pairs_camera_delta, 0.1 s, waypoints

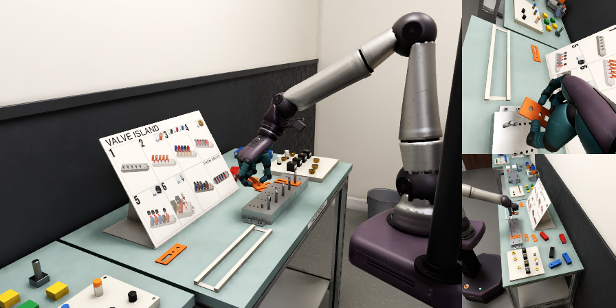R 66 87 977, 3 96 27, -87 16 -47, 17, tips 17 23 108, 18 65 109, 7 45 63, -10 43 56, -22 42 51. Base. Camera 472, -3 -96 -29

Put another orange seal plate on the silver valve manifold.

position x=+57 y=-23 z=+70 rotation rx=-0.6 ry=-15.7 rz=-5.3 grip=-15 thumb thumb_x=+0 thumb_y=+6 thumb_z=-5 index index_x=+2 index_y=-11 index_z=-5 middle middle_x=+0 middle_y=-1 middle_z=+1 ring ring_x=+0 ring_y=+0 ring_z=+0 little little_x=+0 little_y=+0 little_z=+0 | base forward=+0 left=+0 turn_left=+0.0
